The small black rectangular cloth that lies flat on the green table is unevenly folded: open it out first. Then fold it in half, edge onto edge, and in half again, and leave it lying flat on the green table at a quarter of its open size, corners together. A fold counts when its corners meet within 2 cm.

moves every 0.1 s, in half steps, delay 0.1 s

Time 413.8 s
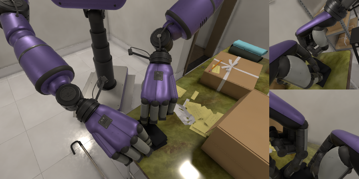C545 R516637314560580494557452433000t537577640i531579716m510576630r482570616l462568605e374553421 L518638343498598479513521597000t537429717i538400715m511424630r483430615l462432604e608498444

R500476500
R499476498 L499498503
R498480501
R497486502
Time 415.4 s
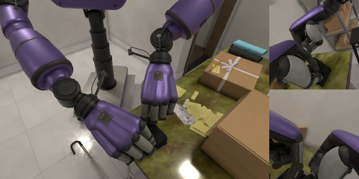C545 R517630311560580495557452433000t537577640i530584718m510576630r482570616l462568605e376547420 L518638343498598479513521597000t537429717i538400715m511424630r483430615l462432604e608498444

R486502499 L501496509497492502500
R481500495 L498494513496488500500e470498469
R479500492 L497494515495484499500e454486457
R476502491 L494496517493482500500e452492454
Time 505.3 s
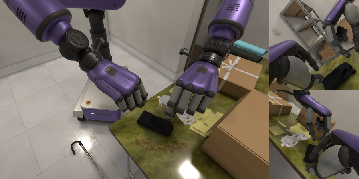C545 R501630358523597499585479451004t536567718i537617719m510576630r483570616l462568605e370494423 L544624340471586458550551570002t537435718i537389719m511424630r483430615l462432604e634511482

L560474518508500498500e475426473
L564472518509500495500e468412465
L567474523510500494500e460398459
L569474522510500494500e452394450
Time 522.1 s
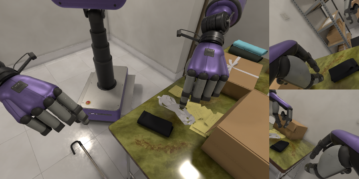C545 R450616325551585489572451451004t536567718i537617719m510576630r483570616l462568605e306518420 L556615349486593467534536587000t537433718i537397720m511424630r483430615l462432604e642532505

L521498499495514503500
L521498499495512503500
L520496498497510502500
L516498500498510501500
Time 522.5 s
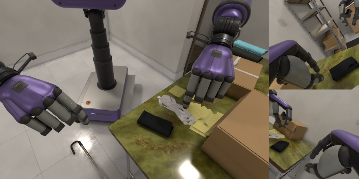C545 R450616325551585489572451451004t536567718i537617719m510576630r483570616l462568605e306518420 L560615348481592465543540581000t537433718i537397720m511424630r483430615l462432604e642532508

L516498500498512501500
L516498500497512502500
L513498499497510502500
L512500500498508501500
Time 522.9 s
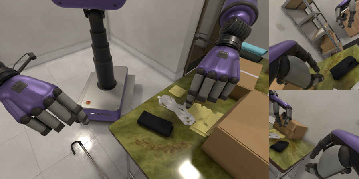C545 R450616325551585489572450451004t536567718i537617719m510576630r483570616l462568605e306518420 L563615348477591465550542576000t537433718i537397720m511424630r483430615l462432604e642532508

L507500500500506500500
L503498501
hold
hold
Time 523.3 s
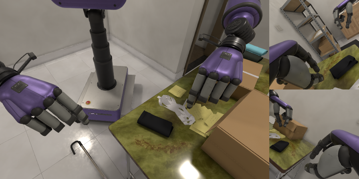C545 R450616325551585489572451451004t536567718i537617719m510576630r483570616l462568605e306518420 L564615347475591466553542574000t537433718i537397720m511424630r483430615l462432604e642532507

hold
hold
L497500490501506497500
L490502478504514495500
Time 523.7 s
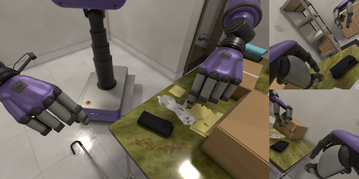C545 R450616325551585489572451451004t536567718i537617719m510576630r483570616l462568605e306518420 L564615347475591466553542574000t537433718i537397720m511424630r483430615l462432604e642532507

L483504463508522493500e478486392
L480504454510526489500e469482372
R499498503 L478502448509528488500e460480361
L478506450509530488500
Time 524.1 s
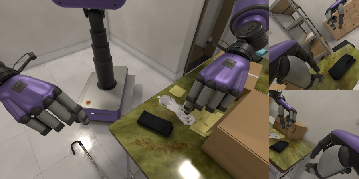C545 R450616325551585489572450451004t536567718i537617719m510576630r483570616l462568605e306518420 L560617339475594476568535565000t537433718i537397720m511424630r483430615l462432604e639530492

L480506449509528488500
L478508450508526486500
L477512453505526485500
L475516454503528485500
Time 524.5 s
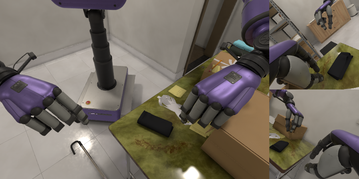C545 R450616325551585489572450451004t536567718i537617719m510576630r483570616l462568605e305518420 L556619329478597488584526549000t537433718i537397720m511424630r483430615l462432604e630528468

L478518455503528485500
L477518458504526484500
L478518459504526484500
L478516462503524485500
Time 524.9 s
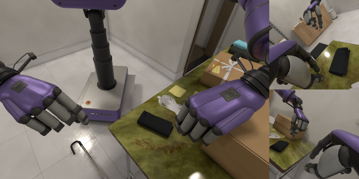C545 R450616325551585489572450451004t536567718i537617719m510576630r483570616l462568605e305518420 L552623319484599495594517529000t537433718i537397720m511424630r483430615l462432604e616529446

L484512472501518486500
L491508484500510488500e433524437
L495504496
L499502503
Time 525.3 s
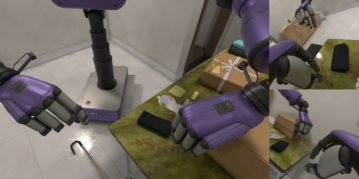C545 R450616325552585489572450451004t536567718i537617719m510576630r483570616l462568605e305518420 L549625314490600499598510516000t537433718i537397720m511424630r483430615l462432604e602531432

hold
hold
hold
hold
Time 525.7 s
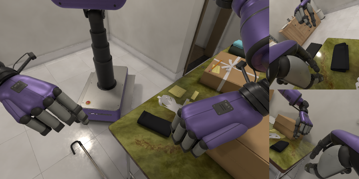C545 R450616325551585489572450451004t536567718i537617719m510576630r483570616l462568605e306518420 L549626314491600498598509517000t537433718i537397720m511424630r483430615l462432604e603531432

L502498503
hold
hold
hold
hold
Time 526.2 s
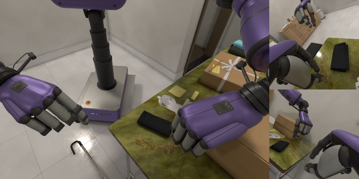C545 R450616325551585489572451451004t536567718i537617719m510576630r483570616l462568605e306518420 L549626314491600498598509517000t537433718i537397720m511424630r483430615l462432604e603531433

L500496507499494498500
L496492514498486497500
L493488520496476493500
R500498504 L490486527493470492500
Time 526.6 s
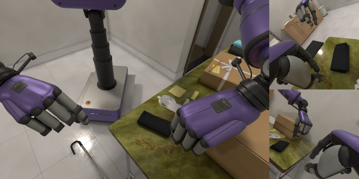C545 R450616325551585490572451451004t536567718i537617719m510576630r483570616l462568605e306518420 L549625315494600497597507524000t537433718i537397720m511424630r483430615l462432604e606530435

L488484528492468495500
L488484528492468495500e525474531
L490484527492468495500e519470524
L488486528492468495500e511472519
